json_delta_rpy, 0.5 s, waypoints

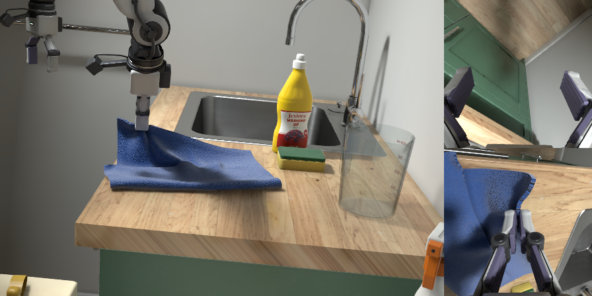R 543 -210 91, 21 31 -93, 54 76 37, 3. L 563 248 107, 0 0 -100, 0 100 0, 96. Camera -123 -1124 412, 66 68 -31, 73 -68 9

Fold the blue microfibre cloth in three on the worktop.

{"right": {"position": {"x": -19.1, "y": -28.2, "z": 9.2}, "rotation": {"roll": -1.4, "pitch": 0.7, "yaw": 0.0}, "grip": 0.00}, "left": {"position": {"x": 0.1, "y": 0.0, "z": -0.1}, "rotation": {"roll": 0.1, "pitch": -0.1, "yaw": 0.0}}}
